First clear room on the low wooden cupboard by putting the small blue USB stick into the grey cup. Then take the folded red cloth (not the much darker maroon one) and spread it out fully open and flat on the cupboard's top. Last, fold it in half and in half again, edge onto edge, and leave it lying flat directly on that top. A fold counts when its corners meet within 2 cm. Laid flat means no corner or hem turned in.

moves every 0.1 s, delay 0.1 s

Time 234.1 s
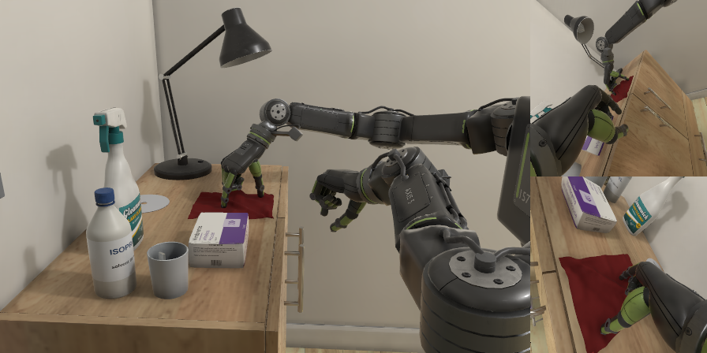C518 R487598503495600503421498439067t515488623i516596626m507543575r490540566l479539559e580562528 L531584441467589531537542417012t515472624i515434625m506457574r490459566l479461560e546557329

Ri500499500
hold
hold
Ri500498501
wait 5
Ri501500500
hold
Ri500501500
hold
hold
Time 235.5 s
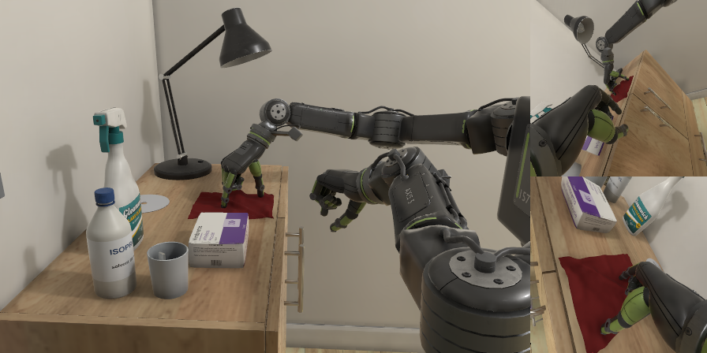C518 R487598503495600503421498439067t515488623i516596626m507543575r490540566l479539559e580562528 L531584441467589531537542417012t515472624i515434625m506457574r490459566l479461560e546557329

Ri500501499
Ri500502499
hold
R501501499
R501496499
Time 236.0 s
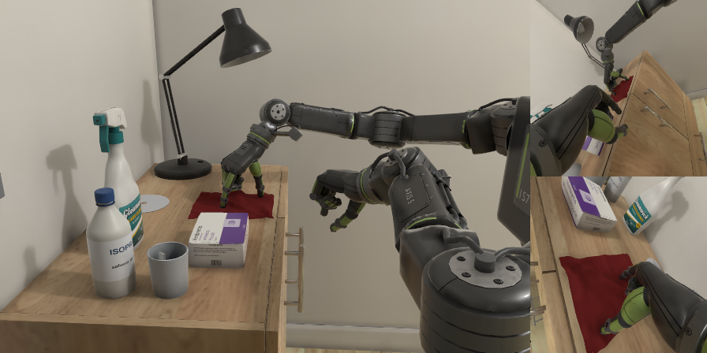C518 R487598503495600503421498439068t515488623i515598625m507543575r490540566l479539559e580562528 L531584441467589531537542417012t515472624i515434625m506457574r490459566l479461560e546557329

R500491498501500500500i501500500
R496488495i500502500
R492490492i500506499
R489496490i499506498
